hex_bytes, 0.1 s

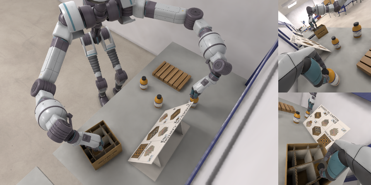R -230 1065 384, 0 100 0, 99 0 -12, 18, tips 22 31 153, 23 85 155, 9 54 92. L 377 1093 739, 0 100 1, 82 0 58, 11, tips 22 -35 153, 24 -79 155, 9 -54 82. Base. Camera 1213, 1 82 57, 100 -1 0

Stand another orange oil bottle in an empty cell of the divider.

7FC7DF741800800800DA880080080080080080080080080080280170D8008077C8FFF800800800800800800800800800800800800
